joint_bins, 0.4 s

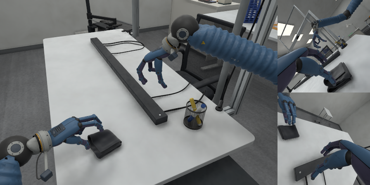R joints 93 36 -68 85 -103 74 -170, 890 -152 187, -5 -3 -100, 80 60 -6, 70, tips 15 -1 143, 23 84 142, 6 84 142, -9 32 71. L joints 52 34 -30 91 107 -57 -53, 829 127 69, 18 -64 -74, -20 72 -67, 64, tips 15 -2 143, 24 -81 142, 6 -81 142, -9 -32 70. Torso joints 220. Camera 339 182 589, 74 -36 -57, -44 -90 0

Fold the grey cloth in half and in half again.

128 128 128 128 128 128 128 154 128 128 128 128 128 128 128 128 128 128 128 128 137 139 132 135 135 122 141 154 128 128 128 128 128 128 128 128 128 128 128 128 129
